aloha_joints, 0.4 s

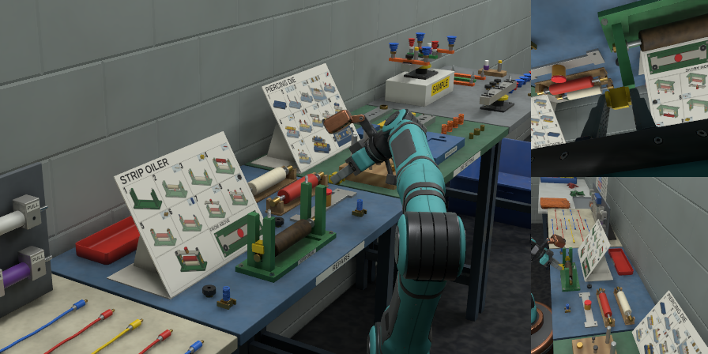R joints 76 -44 134 45 69 -70, 262 -200 998, 73 -19 -66, 25 97 0, 30. Base. Camera -168 1783 1724, 28 -90 -34, -95 -30 0
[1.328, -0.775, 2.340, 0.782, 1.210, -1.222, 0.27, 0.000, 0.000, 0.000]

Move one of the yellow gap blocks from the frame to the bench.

[1.456, -0.647, 2.416, 0.856, 1.165, -1.471, 0.00, 0.000, 0.000, 0.000]
